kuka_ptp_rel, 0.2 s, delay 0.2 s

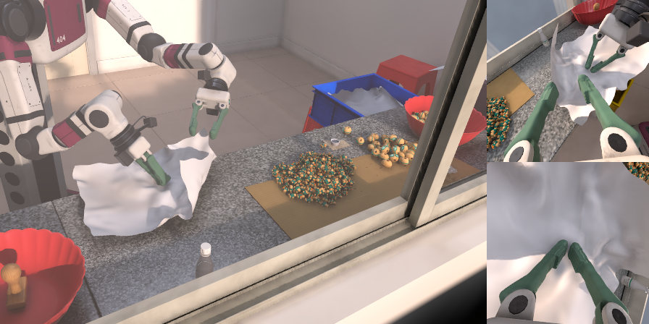R joints 12 17 119 18 -90 -44, 498 -290 770, 62 9 -78, 68 -56 47, 4. L joints 61 -12 50 59 -73 -61, 563 -168 852, 4 -91 -41, -100 -5 0, 36. Torso joints 628. Camera 845 -1125 1433, -15 82 -56, 97 23 8

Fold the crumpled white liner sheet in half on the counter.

R: GRIP(7.0)
L: PTP_REL {A1 -0.79, A2 -0.64, A3 -2.52, A4 -0.75, A5 3.07, A6 -1.92}
